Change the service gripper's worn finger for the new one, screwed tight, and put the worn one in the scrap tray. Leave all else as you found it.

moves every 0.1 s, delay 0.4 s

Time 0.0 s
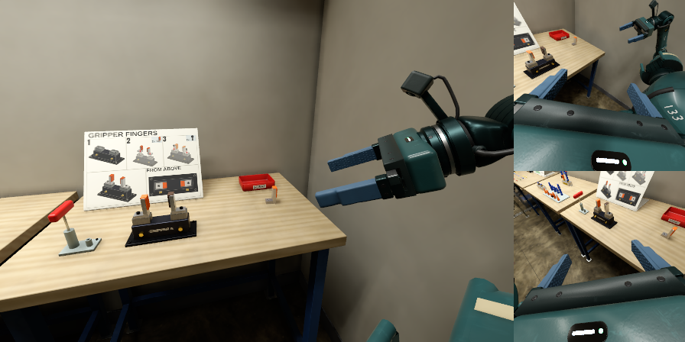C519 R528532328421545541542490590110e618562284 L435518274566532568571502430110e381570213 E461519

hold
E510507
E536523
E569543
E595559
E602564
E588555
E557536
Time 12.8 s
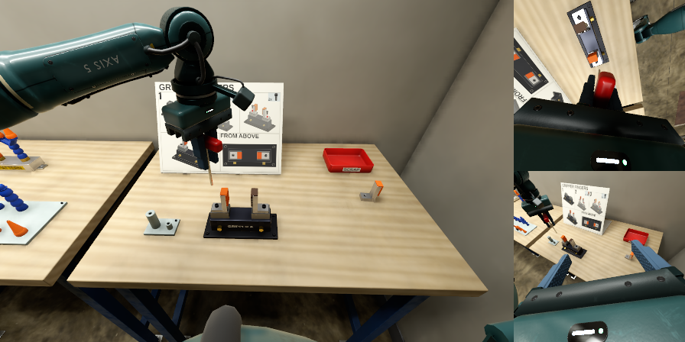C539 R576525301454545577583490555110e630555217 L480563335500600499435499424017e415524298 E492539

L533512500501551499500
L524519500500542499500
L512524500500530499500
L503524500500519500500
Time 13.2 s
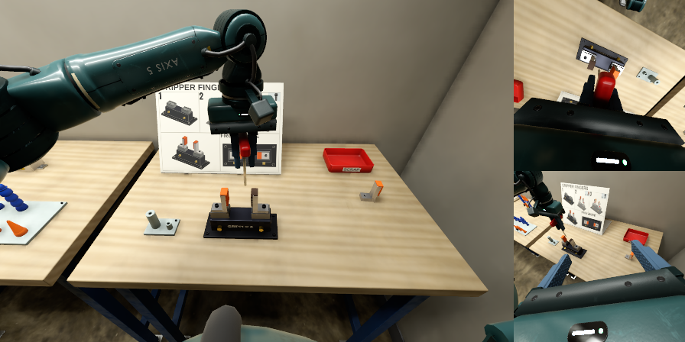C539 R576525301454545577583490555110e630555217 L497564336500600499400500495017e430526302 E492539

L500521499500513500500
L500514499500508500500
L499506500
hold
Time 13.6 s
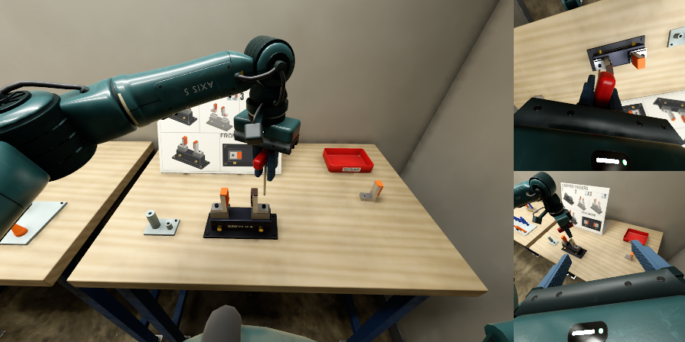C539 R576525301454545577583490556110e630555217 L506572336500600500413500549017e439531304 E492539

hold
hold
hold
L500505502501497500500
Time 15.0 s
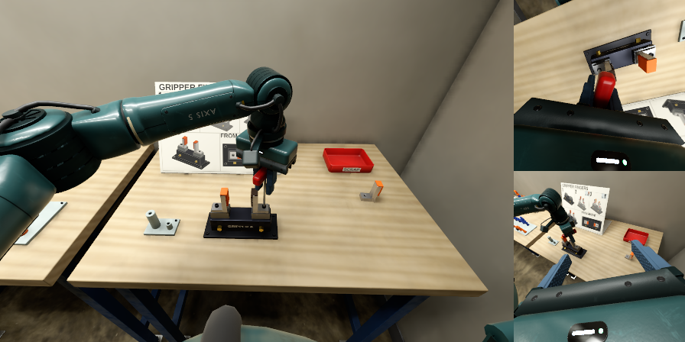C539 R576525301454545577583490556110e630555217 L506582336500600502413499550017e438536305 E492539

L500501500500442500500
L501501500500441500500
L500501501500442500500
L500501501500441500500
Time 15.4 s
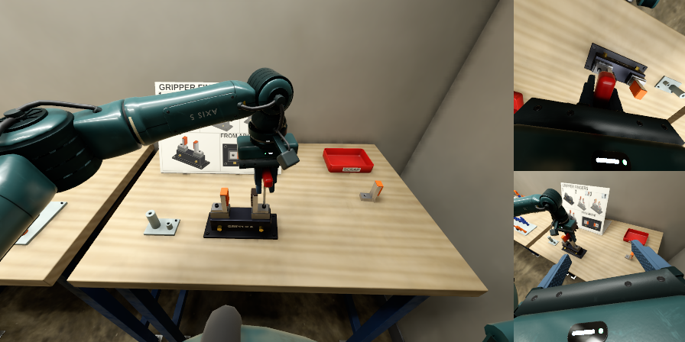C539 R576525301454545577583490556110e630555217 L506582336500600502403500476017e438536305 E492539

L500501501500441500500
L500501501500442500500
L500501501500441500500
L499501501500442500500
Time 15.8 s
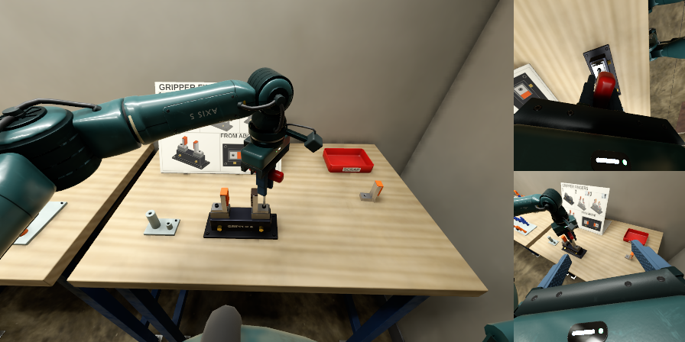C539 R576525301454545577583490556110e630555217 L506582337500600502456501410017e438535305 E492539

L499501500500442500500
L499501500500441500500
L499501500500442500500
L499501500500442500500
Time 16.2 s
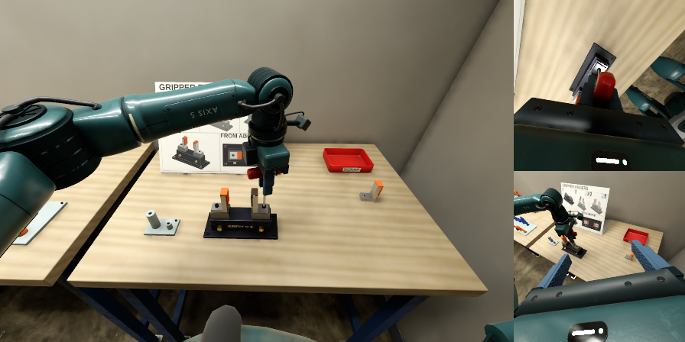C539 R576525301454545577583490556110e630555217 L507582337500600501541501409017e439534305 E492539

L499501500500442500500
L499501500500442500500
L499501500500441500500
L499501499500441500500
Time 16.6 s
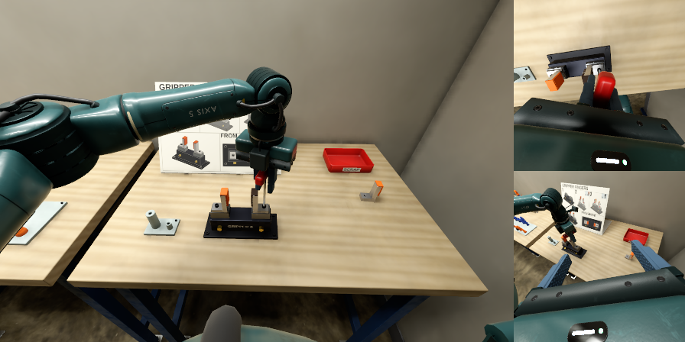C539 R576525301454545577583490556110e630555217 L506582337500600502596500472017e438533305 E492539

L499501499500441500500
L499501499500441500500e500492499
L499501499500446499500
L500501500500466500500
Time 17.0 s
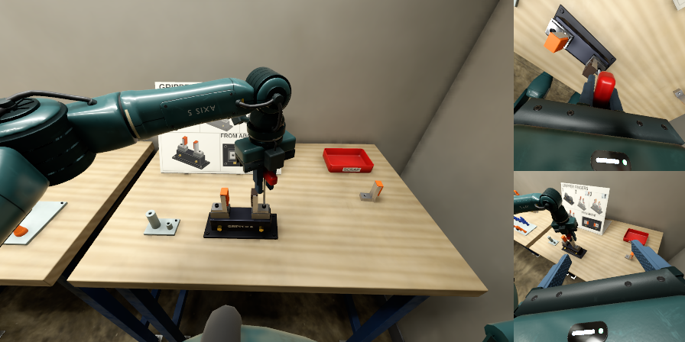C539 R576525301454545577583490556110e630555217 L506582337500600502583499555017e438532305 E492539

L500501500499487500500
hold
hold
L500497500500514500500
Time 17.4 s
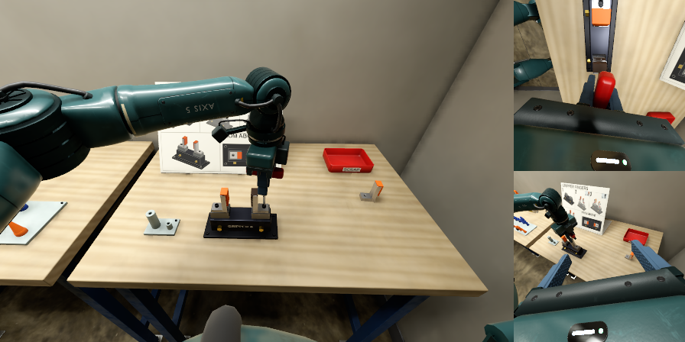C539 R576525301454545577583490556110e630555217 L506581337500600502513498599017e437530304 E492539

L500493500500529500500
L500493501500543500500
L500497501500552500500
L501500501500556501500
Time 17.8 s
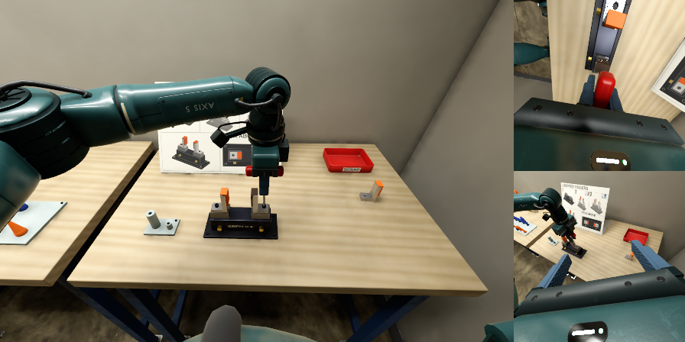C539 R576525301454545577583490556110e630555217 L506581337500600502501498600017e438530304 E492539

L501500501500558501500
L501499500500558500500
L501500500500558500500
L501500500500557500500
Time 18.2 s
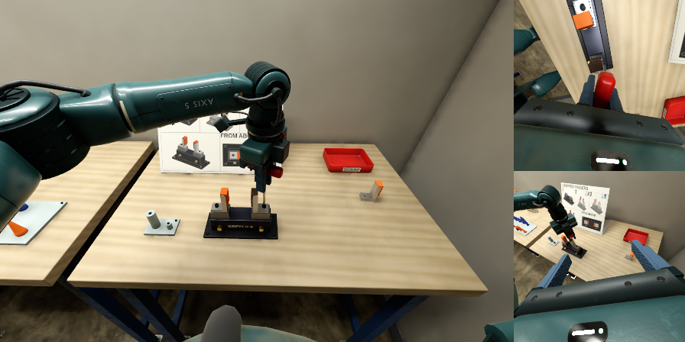C539 R576525301454545577583490556110e630555217 L506580337500600501557499582017e438530304 E492539

L501500500500557500500
L501500499500558500500
L501500499500558500500
L501500499500558500500
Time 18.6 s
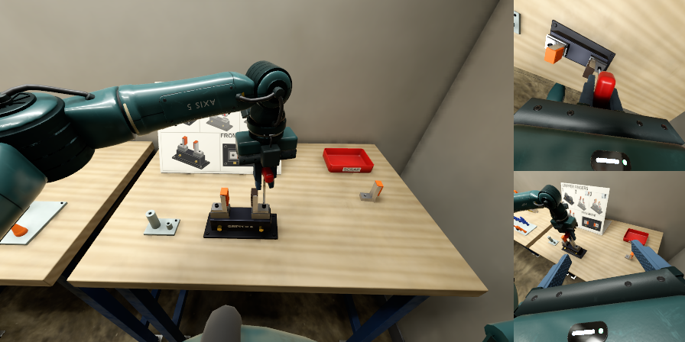C539 R576525301454545577583490556110e630555217 L506579337500600501599500511017e438531304 E492539

L501500499500557500500
L501500499500558501500
L500500499500558501500
L500500499500557500500
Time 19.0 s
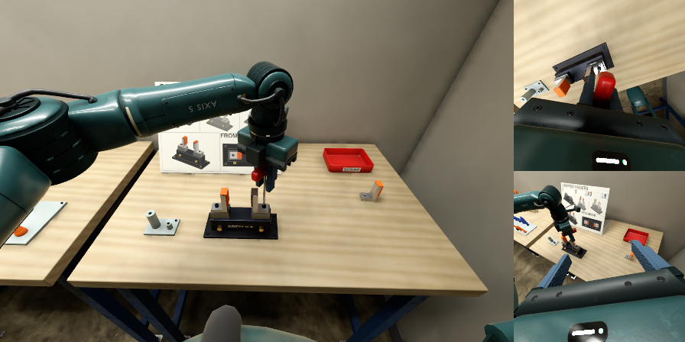C539 R576525301454545577583490556110e630555217 L506580337500600501573501432017e439532304 E492539

L499500499500557500500
L499500499500558500500
L499500500499557501500
L499499500500557501500
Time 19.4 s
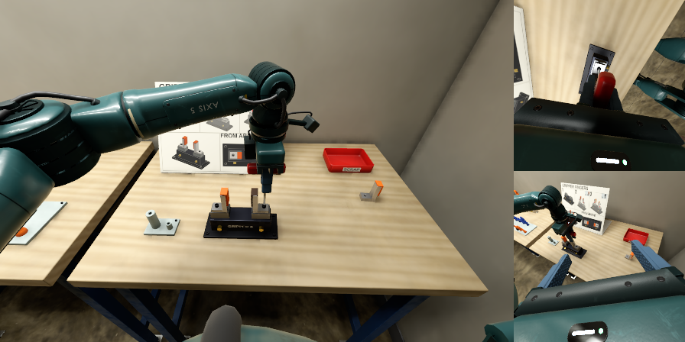C539 R576525301454545577583490556110e630555217 L507580337499600502495502400017e439533305 E492539

L500499500500558500500
L499500500500558500500
L499500500500558501500
L499500500500558501500
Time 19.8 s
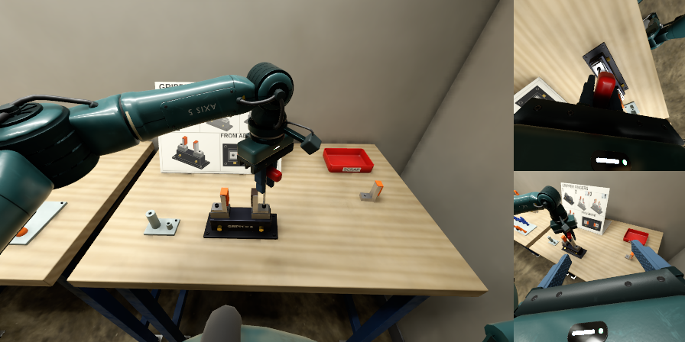C539 R576525301454545577583490556110e630555217 L506580336499600502421501438017e438534305 E492539

L500501500500553500500
L499505500500530500500
L500507500500503500500
L500506500500474500500
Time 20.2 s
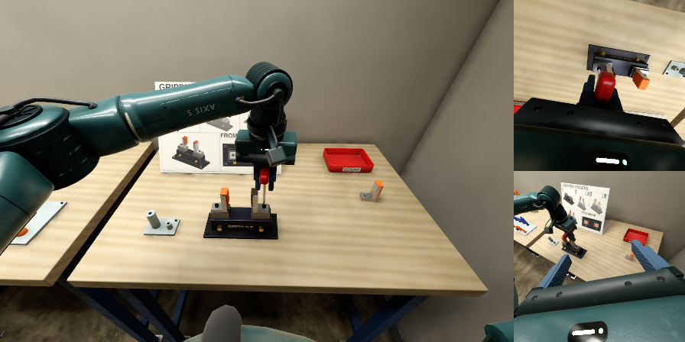C539 R576525301454545577583490556110e630555217 L506579336500600502402499520017e438535305 E492539

L501502500500452500500
L501501500500442500500
L501501500500440500500
L501501500500441499500
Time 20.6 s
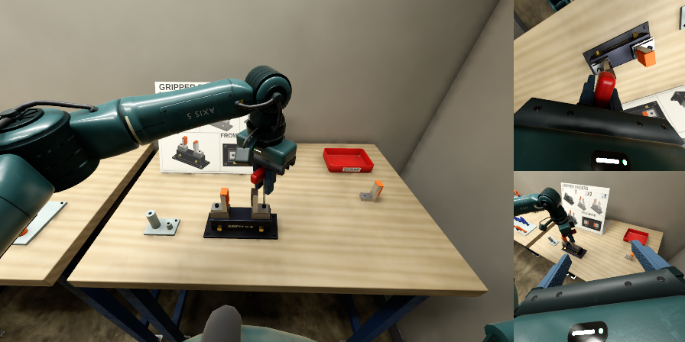C539 R576525301454545577583490556110e630555217 L506581336500600502420499560017e438536305 E492539

L500501500500440499500
L500501500500440499500
L500501501500440500500
L500501501500440500500
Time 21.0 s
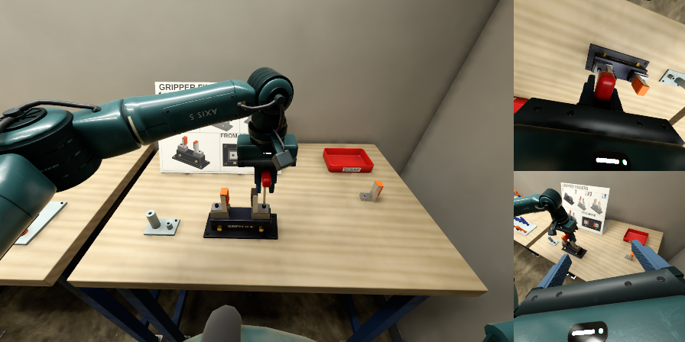C539 R576525301454545577583490556110e630555217 L506581336499600502401499486017e438535305 E492539

L500501501500440500500
L500501501500440500500
L500501501500440500500
L500501501500440500500
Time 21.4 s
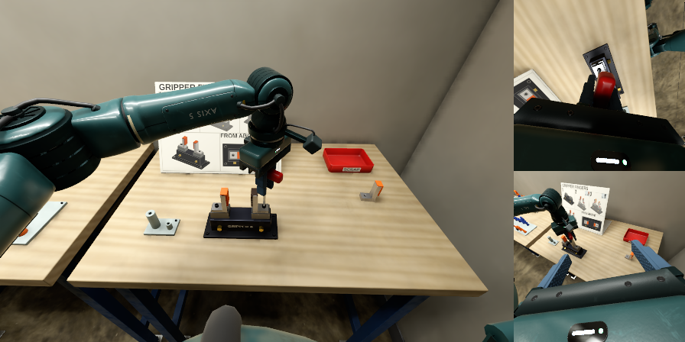C539 R576525301454545577583490556110e630555217 L506581337500600502449501414017e438535305 E492539

L499501501500440500500
L499501500500440500500
L499501500500441500500
L499501500500440500500
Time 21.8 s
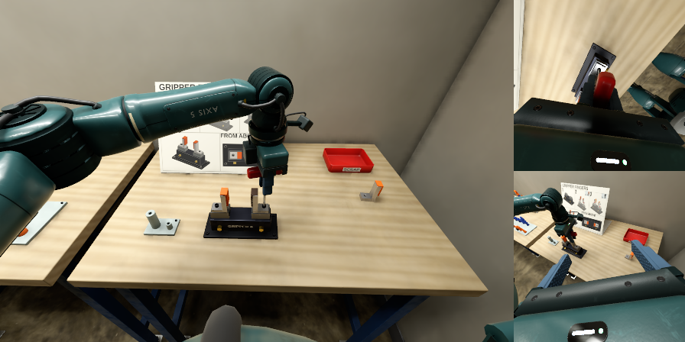C539 R576525301454545577583490556110e630555217 L507581337500600501535501406017e439534305 E492539

L499501500500440500500
L499501500500441500500
L499501499500440500500
L499501499500441500500
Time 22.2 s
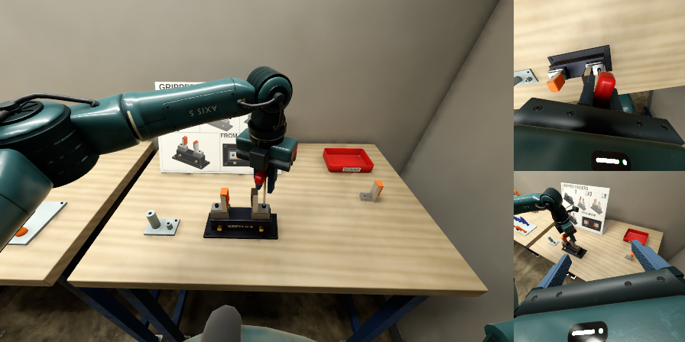C539 R576525301454545577583490556110e630555217 L506581337500600501595500469017e438533305 E492539

L499501499500440500500
L499501499500440500500
L499501499500444500500
L500501500500465500500
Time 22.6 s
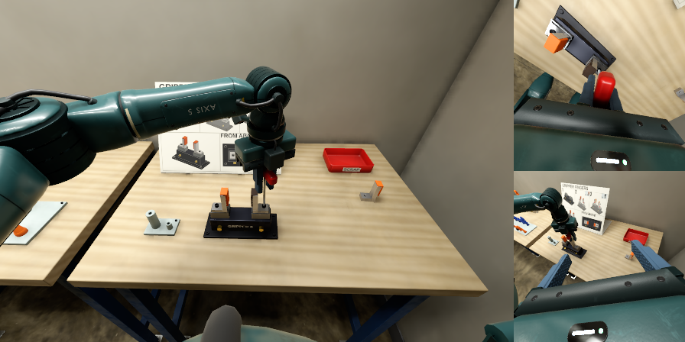C539 R576525301454545577583490556110e630555217 L506581337500600502584499554017e438532304 E492539

L500501500
hold
hold
L500497500500514500500
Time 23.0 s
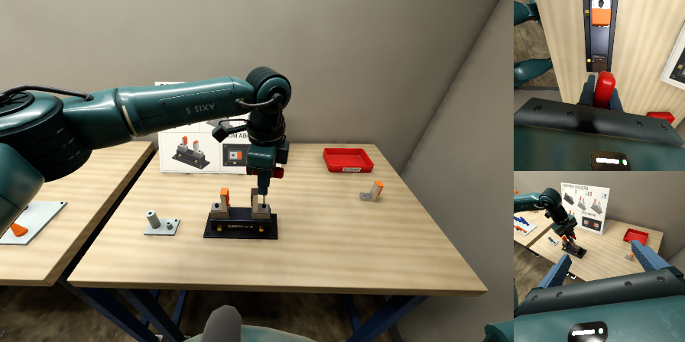C539 R576525301454545577583490556110e630555217 L506581337500600502513498599017e438531304 E492539

L500493501499529500500
L500493501499543500500
L500497500500552500500
L501500500500557500500
